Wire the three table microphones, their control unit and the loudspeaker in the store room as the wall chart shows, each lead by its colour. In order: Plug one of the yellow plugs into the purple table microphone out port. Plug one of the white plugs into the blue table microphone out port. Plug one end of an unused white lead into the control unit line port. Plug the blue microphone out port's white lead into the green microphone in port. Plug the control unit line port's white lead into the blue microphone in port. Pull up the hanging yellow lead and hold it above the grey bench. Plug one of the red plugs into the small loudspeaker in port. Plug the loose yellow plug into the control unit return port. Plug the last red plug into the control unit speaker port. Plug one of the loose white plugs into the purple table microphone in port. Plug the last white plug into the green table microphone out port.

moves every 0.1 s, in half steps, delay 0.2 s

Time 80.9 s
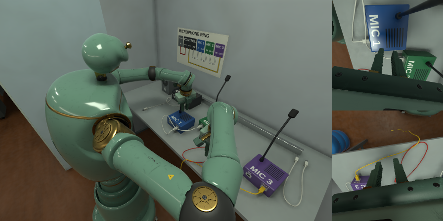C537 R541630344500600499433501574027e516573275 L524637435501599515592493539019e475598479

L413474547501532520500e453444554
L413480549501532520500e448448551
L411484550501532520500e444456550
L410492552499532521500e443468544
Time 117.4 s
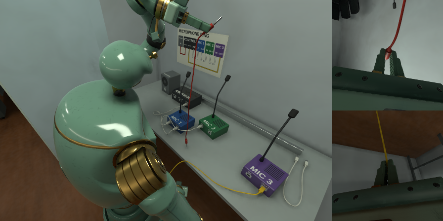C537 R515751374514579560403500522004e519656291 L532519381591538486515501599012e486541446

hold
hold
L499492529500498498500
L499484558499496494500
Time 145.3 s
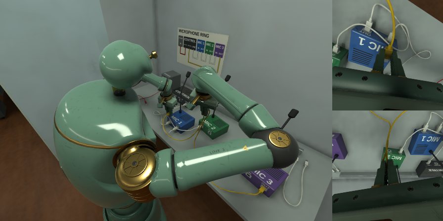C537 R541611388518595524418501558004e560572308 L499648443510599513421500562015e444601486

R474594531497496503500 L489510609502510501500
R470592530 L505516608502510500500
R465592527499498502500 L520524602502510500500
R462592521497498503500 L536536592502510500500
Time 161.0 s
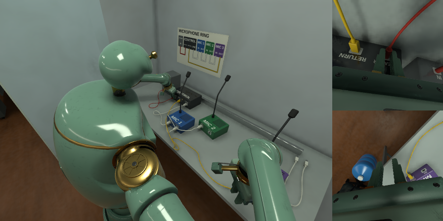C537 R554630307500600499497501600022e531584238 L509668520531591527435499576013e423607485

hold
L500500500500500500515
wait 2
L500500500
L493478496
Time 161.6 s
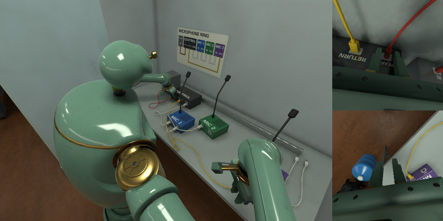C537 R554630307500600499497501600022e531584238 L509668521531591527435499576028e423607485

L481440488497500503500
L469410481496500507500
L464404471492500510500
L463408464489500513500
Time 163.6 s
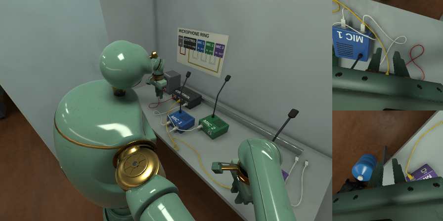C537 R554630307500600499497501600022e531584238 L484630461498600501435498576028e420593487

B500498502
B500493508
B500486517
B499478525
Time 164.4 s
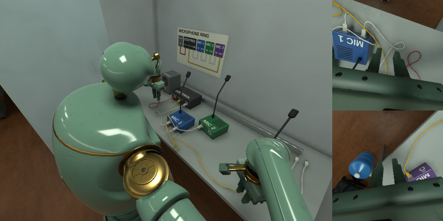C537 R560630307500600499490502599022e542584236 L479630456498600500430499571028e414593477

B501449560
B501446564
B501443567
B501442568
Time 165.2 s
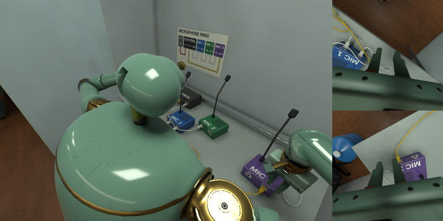C537 R590630316501600499455501589022e599584243 L461630425499600500409499541028e392593421

B500452558
B500457551
B500462544
B500468537
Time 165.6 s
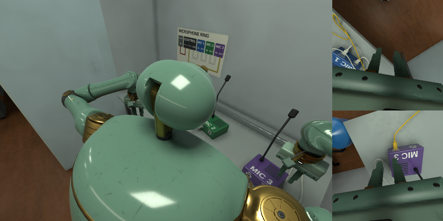C537 R603630323501600499441501580022e626584254 L457630409499600499403499526028e390593391

B500476529
B500483520
B499491511
hold
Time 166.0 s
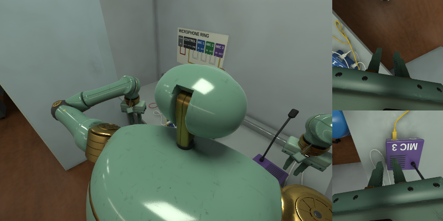C537 R612630330501600499430501572022e641584263 L456630396499600499401499512028e391593372

hold
hold
hold
hold
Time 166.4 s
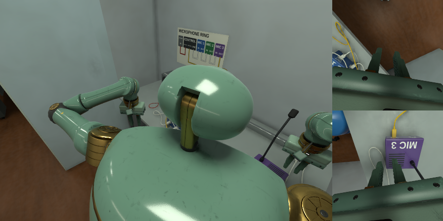C537 R612630331501600499429501570022e643584265 L455630394499600499401499510028e391593369

hold
hold
hold
R541522501496498493497
R581546503494498483500
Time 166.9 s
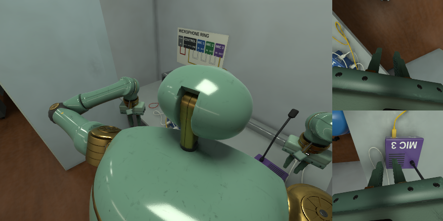C537 R613630331501600499429501570022e643584265 L455630394499600499401499511028e391593369

R600556515493496479500
R599552528493496479500
R594552540491496480500
R591552546493496479500
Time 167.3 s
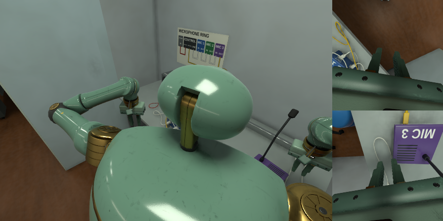C537 R626638333510599495428511569019e643586265 L455630394499600499401499511028e391593369

R587552554493496479500
R582550559493496479500
R576550568493496479500
R571550576493496477500e489518593
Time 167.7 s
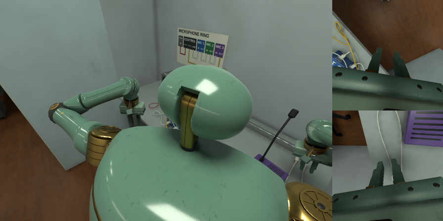C537 R644648341523597490429523566019e644588276 L455630394499600499401499511028e391593369

R561548582493496477500
R549544587495496479500
R532540585496496482500
R518530576497498488500
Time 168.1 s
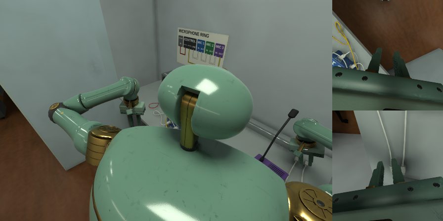C537 R661661358538591483432540562019e642593296 L455630394499600499401499511028e391593369

R505516548500498492500
R500504516501498496500
hold
hold
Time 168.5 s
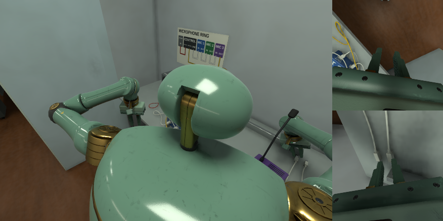C537 R666668373546587481435547560019e635599313 L455630394499600499401499511028e391593369

hold
hold
R500520502500498500500
R500538502
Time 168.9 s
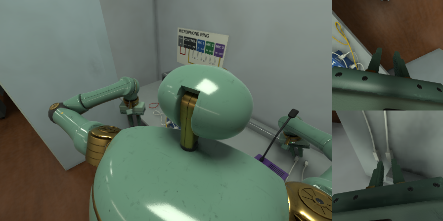C537 R666668373547586481435548559019e635599313 L455630394499600499401499511028e391593369

R500536502500498500500
R502522500502498500500
R503510495
R508508492
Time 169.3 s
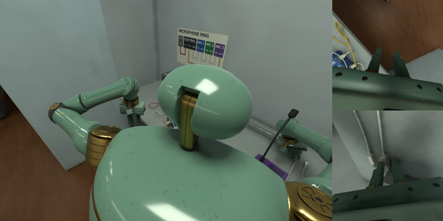C537 R666673374547586482435548559019e633602315 L455630394499600499401499511028e391593369

R512508489
R514510489500500502500
R510512489504500507500
R505510495509500512500
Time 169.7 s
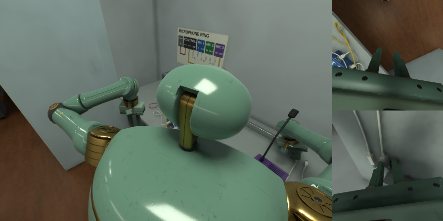C537 R667674373548586483435548558019e634602314 L455630394499600499401499511028e391593369

R501508498517500521500
R501508498523500527496
R501508498525500529500
R501508498525500529500
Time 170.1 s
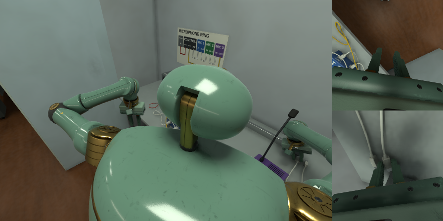C537 R669675372543589486432542560019e636602309 L455630394499600499401499511028e391593369

R501508498525500529500
R501508498523500527500
R501508498514500517500
hold
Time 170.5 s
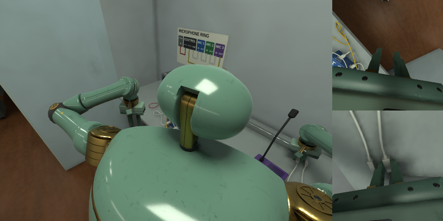C537 R669675372520598506425511566016e640602300 L455630394499600499401499511028e391593369

R501506498500500500492
R501506498498500500492
R501506498498500500492
hold
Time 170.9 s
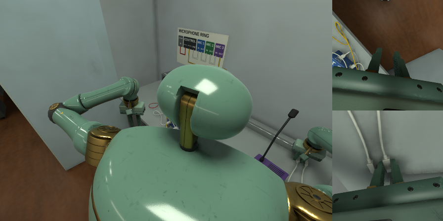C537 R669676372512598513425501566016e640603297 L455630394499600499401499511028e391593369

hold
hold
R491472490
R478438478498502500500
R464418468500504502500e519454448
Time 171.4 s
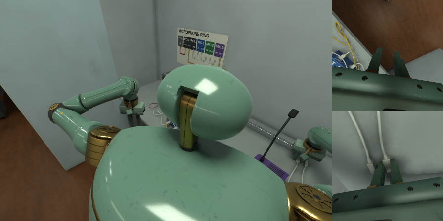C537 R669676372512598513425501566015e640603298 L455630394499600499401499511028e391593369

R451418458500506502500
R442426446498508500500
R436438437497508503500
R430456428495508505500
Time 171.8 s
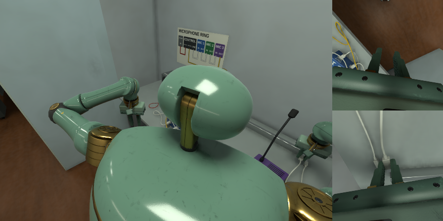C537 R662661366513598513427501568015e644595287 L455630394499600499401499511028e391593369

R424470421492508508500
R419484418488508511500
R413494420487506513500
R409498427487506515500
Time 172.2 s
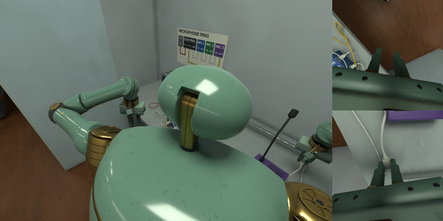C537 R647651351511599510431501572015e644590272 L455630394499600499401499511028e391593369

R403500437485508516500
R398500450485508516500
R392500462487508515500
R390502479490506511500
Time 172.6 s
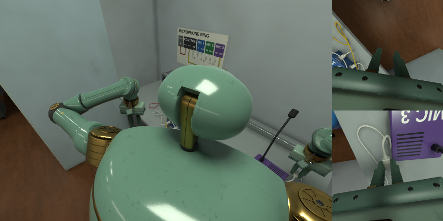C537 R631650338503600502434500575015e643589263 L455630394499600499401499511028e391593369

R390506495495506505500
R392514511500506500500e507508574
R398522522507508494500e502508594
R411542531512508489500e492524607
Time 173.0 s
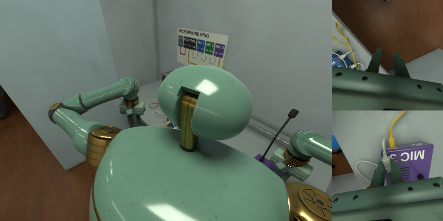C537 R605651331495600494439501579015e644590270 L455630394499600499401499511028e391593369

R429560537515508484500
R451566538518506479500
R471560534519504477500
R484536520513502485500
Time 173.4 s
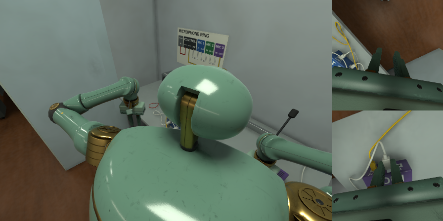C537 R588658337502600500443501582015e643595292 L455630394499600499401499511028e391593369

R495512505
hold
hold
R513500501
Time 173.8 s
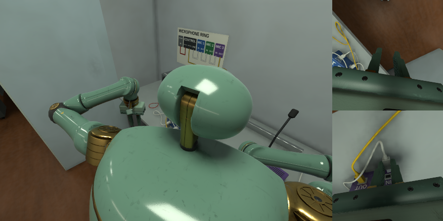C537 R583668342515599509445500584015e639601303 L455630394499600499401499511028e391593369

R523500501
R523498501
R515498503
R510498506
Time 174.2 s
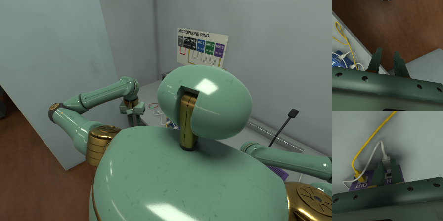C537 R585668343515599509445500584015e640601300 L455630394499600499401499511028e391593369

R510500508
R512502507502502500500
R512502507
R512506507
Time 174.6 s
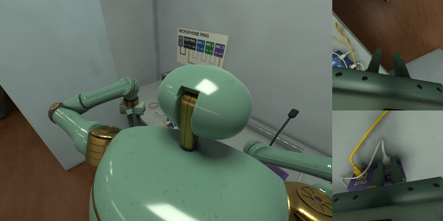C537 R587668343514599509445500584015e640601298 L455630394499600499401499511028e391593369

R514508507
R516508508
R517508510
hold
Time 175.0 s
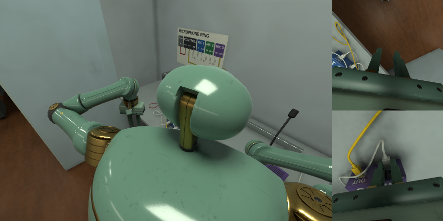C537 R589668345514598510446499584015e641600297 L455630394499600499401499511028e391593369

hold
R507504503
R502500500
R500498498
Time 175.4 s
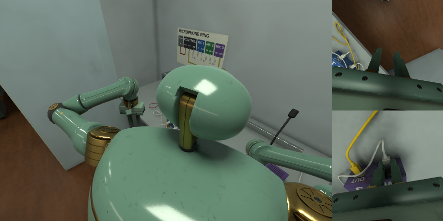C537 R590668345514599510446499584015e641600297 L455630394499600499401499511028e391593369

R497498497
hold
hold
R497498497498500500515
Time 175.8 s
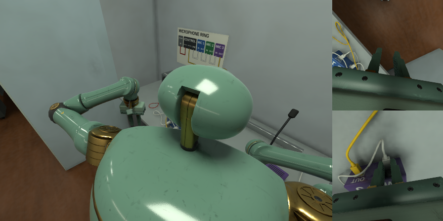C537 R590668345515598510446499584015e641600297 L455630394499600499401499511028e391593369

R497498497498500500512
hold
hold
hold
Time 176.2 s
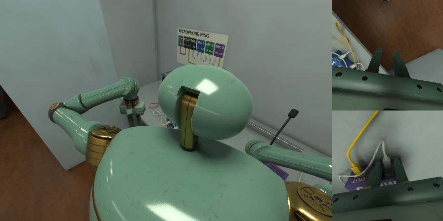C537 R590668345515598509446500584027e641600297 L455630394499600499401499511028e391593369

hold
R485460508500498498492
R473418515497496497500
R479394515494496493500
R498392509492494492500
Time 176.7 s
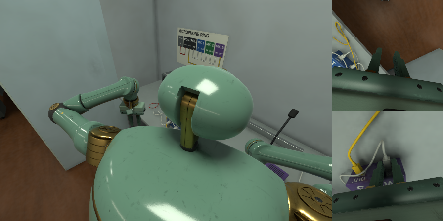C537 R588665345515598509445500584019e640599299 L455630394499600499401499511028e391593369

R531400501492494492500
R562416494489494490500
R587440488489494490500
R603462484489494490500
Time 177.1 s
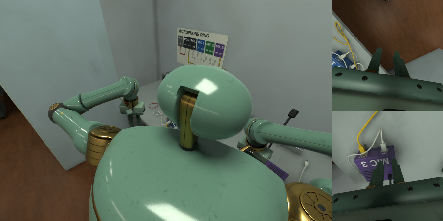C537 R588643348520598506442507581019e640584304 L455630394499600499401499511028e391593369

R613482484491494490500
R615498483491494490500
R618508485489496490500
R617516489489496490500
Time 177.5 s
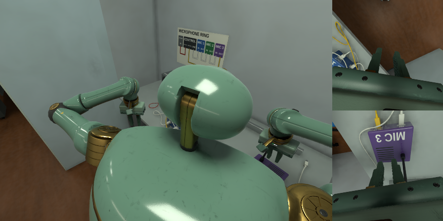C537 R609634345526597500439516578019e643580288 L455630394499600499401499511028e391593369

R615522491491494490500
R614526494491494490500
R610532497489494490500
R607538501489494490500
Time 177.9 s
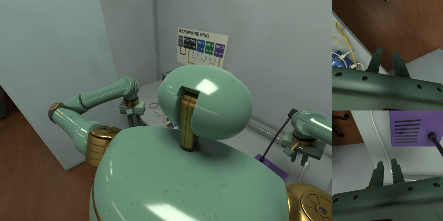C537 R630637343531595495438524574019e644585277 L455630394499600499401499511028e391593369

R607544510491494490500
R603548517491494490500
R591554530492494492500
R578560545492492492500
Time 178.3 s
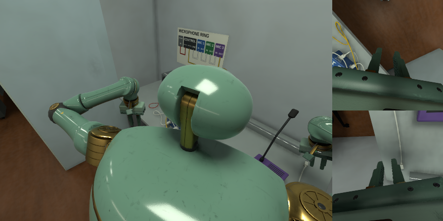C537 R656646343538592489436534569019e644588276 L455630394499600499401499511028e391593369

R558562564491492490500
R536560576491494490500
R513552579492496492500
R494540571495496495500
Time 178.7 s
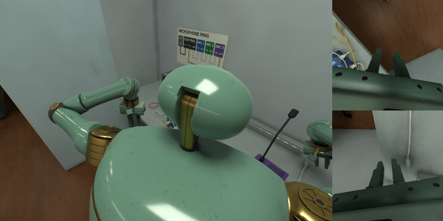C537 R672657351542589485435541564019e643594290 L455630394499600499401499511028e391593369

R492522543499496496500
hold
R500500500
hold
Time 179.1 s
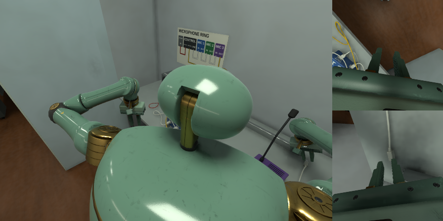C537 R674667367546587481435548560019e638600307 L455630394499600499401499511028e391593369

R498504500
R498522500
R498542500500502500500
R498540500
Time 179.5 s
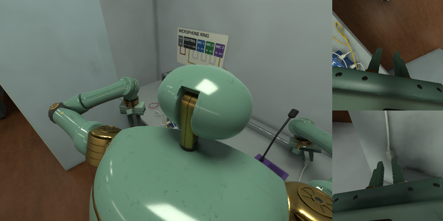C537 R674668367547586482435548560019e638600307 L455630394499600499401499511028e391593369

R500522500
R503510495
R506510492
R510510491
